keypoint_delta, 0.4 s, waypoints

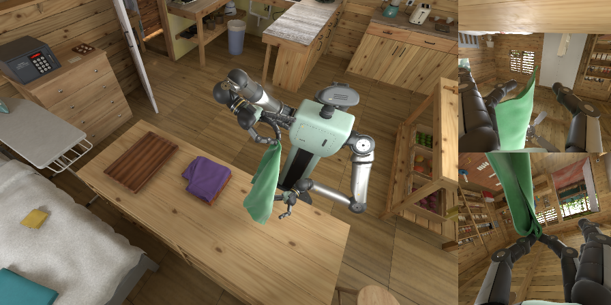R 159 531 458, 72 31 -62, 69 -22 69, 0, tips 0 -6 145, 23 78 145, 0 12 147, -23 88 141. L 286 1153 459, -75 12 -65, 66 0 -75, 60, tips 0 40 145, 23 -101 130, 0 -38 147, -23 -101 130. Base. Camera 1312, 2 80 60, 100 -2 0

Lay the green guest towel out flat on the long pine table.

R500500500502499503496501497t500522488i500500500m500466480r500500500 L432492442502501497497501503t500500500i500498498m500500500r500499499 B500500500
